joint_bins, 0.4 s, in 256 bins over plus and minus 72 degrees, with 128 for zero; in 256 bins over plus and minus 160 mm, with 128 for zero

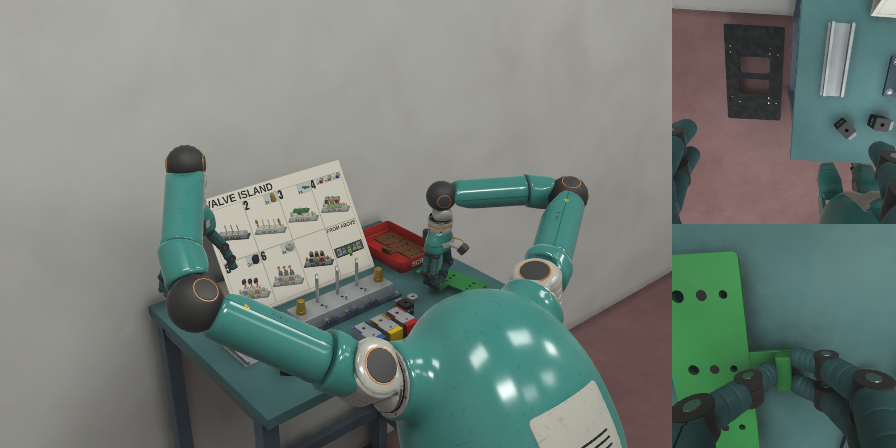R joints 123 95 -78 125 107 -89 -44, 427 -276 31, 0 0 -100, -20 98 0, 6, tips 0 -12 145, 12 11 146, -12 11 146. L joints 169 86 -104 84 -61 115 -57, 470 346 261, 0 0 -100, 0 -100 0, 126, tips 0 75 145, 12 -74 147, -12 -74 147. Torso joints 322. Base. Camera -750 920 1007, 72 -54 -44, -61 -79 -3

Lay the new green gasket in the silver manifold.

130 125 130 128 130 126 132 0 128 128 128 128 128 128 128 128 128 128 128 128 128 128 128 128 255 128 128 128 128 128 128 128 128 128 128 128 128 128
